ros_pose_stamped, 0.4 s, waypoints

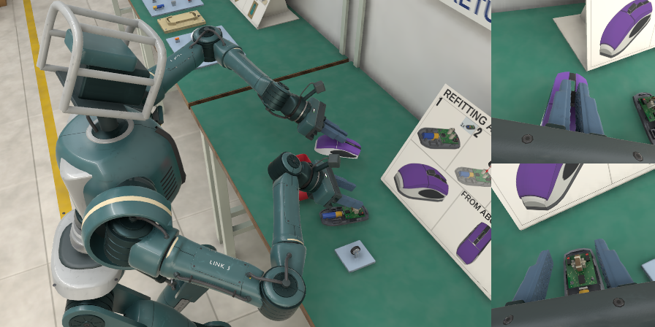R 564 -82 72, 81 -4 -58, -5 -100 0, 51. L 590 101 110, 78 -32 -55, -39 -92 -1, 8. Base. Camera 210 -899 978, 9 74 -67, 98 -17 -6
right_pose: {position: {x: 0.5640, y: -0.0817, z: 0.0722}, orientation: {x: 0.888, y: -0.022, z: 0.458, w: 0.009}}
right_gripper: {position: 0.0515}
left_pose: {position: {x: 0.5903, y: 0.1005, z: 0.1101}, orientation: {x: 0.861, y: -0.175, z: 0.468, w: 0.090}}
left_gripper: {position: 0.0078}
base: {forward: 0.0000, left: 0.0000, turn_left: 0.000}

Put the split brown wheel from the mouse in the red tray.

right_pose: {position: {x: 0.5717, y: -0.0819, z: 0.0465}, orientation: {x: 0.888, y: -0.021, z: 0.459, w: 0.012}}
right_gripper: {position: 0.0223}
left_pose: {position: {x: 0.5905, y: 0.1005, z: 0.1100}, orientation: {x: 0.861, y: -0.175, z: 0.468, w: 0.090}}
left_gripper: {position: 0.0003}
base: {forward: 0.0000, left: -0.0001, turn_left: 0.000}
